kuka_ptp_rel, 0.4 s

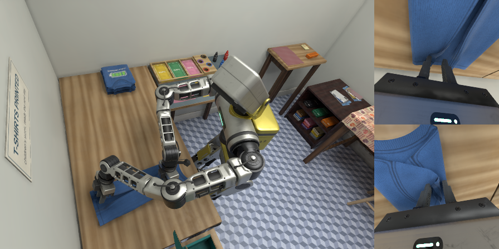R joints 81 -5 -100 90 -102 67 -105, 332 153 32, 1 23 -97, -37 90 21, 29. L joints 80 17 -96 54 -118 76 -113, 628 197 27, 28 29 -91, -41 90 16, 26. Torso joints 383. Base. Camera 432 557 1028, -19 -59 -78, -98 12 15

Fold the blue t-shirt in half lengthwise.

R: PTP_REL {A1 -1.22, A2 -0.96, A3 0.61, A4 -0.70, A5 -0.15, A6 -1.73, A7 0.26}
R: GRIP(28.2)
L: PTP_REL {A1 0.38, A2 -5.46, A3 -2.60, A4 -7.65, A5 -0.88, A6 5.50, A7 -0.64}
L: GRIP(25.4)
